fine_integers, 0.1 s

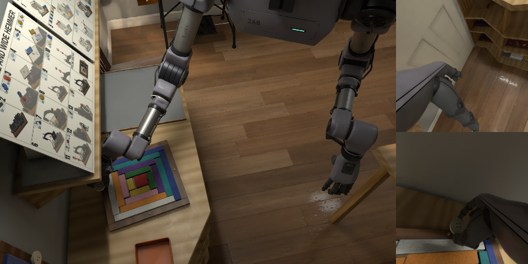R 499 -487 861, 24 10 -97, 27 -96 -4, 21, tips 15 22 124, 23 71 126, 5 45 64, -12 43 56, -28 40 51. L 224 299 915, -38 0 -92, -92 -1 38, 96, tips 15 12 123, 26 -105 124, 5 -106 125, -16 -106 122, -40 -102 103. Base. Camera 823 38 1881, -53 -20 -82, -33 95 -3
49934,-48698,86110,-30174,-4098,-3831,2094,1455,2174,12437,2260,7083,12581,500,4452,6358,-1173,4250,5617,-2763,3963,5113,22351,29926,91547,20151,-19934,-3998,9600,1503,1198,12309,2592,-10543,12443,500,-10620,12530,-1612,-10635,12168,-3973,-10203,10318,0,0,0

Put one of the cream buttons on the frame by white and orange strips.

50092,-48354,85930,-30177,-4099,-3929,599,1555,2865,12274,2264,6314,12441,500,4472,6421,-1163,4254,5609,-2742,3970,5106,22350,29922,91548,20151,-19934,-4001,9600,1500,1198,12309,2592,-10543,12443,500,-10620,12530,-1612,-10635,12168,-3972,-10203,10318,2,0,0
